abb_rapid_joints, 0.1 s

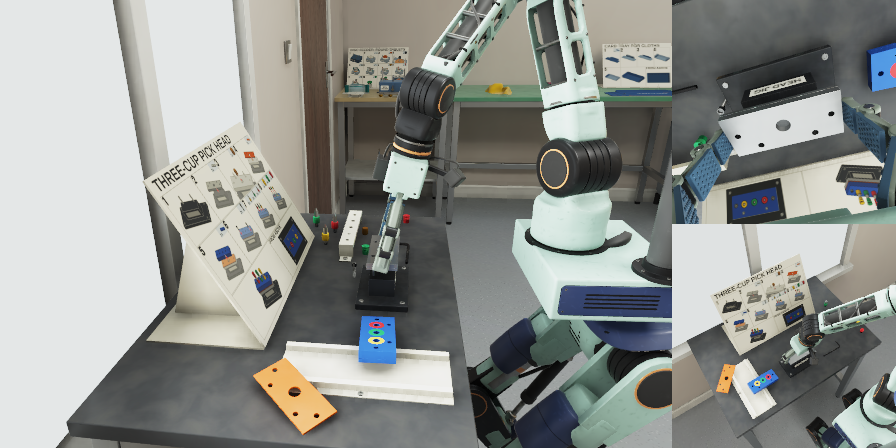R joints 67 19 98 134 -40 44 61, 381 108 930, 23 -2 -97, 7 100 -1, 119. Torso joints 280. Camera 389 923 1314, 9 -92 -38, -100 -8 -2
MoveAbsJ [66.8,19.3,97.6,133.7,-39.9,44.3,61.3], vmax, fine, tool0;
g_MoveTo 119.5;
Set_torso [279.8];

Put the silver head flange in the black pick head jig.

MoveAbsJ [64.7,18.8,95.0,134.1,-40.2,43.1,61.5], vmax, fine, tool0;
g_MoveTo 109.6;
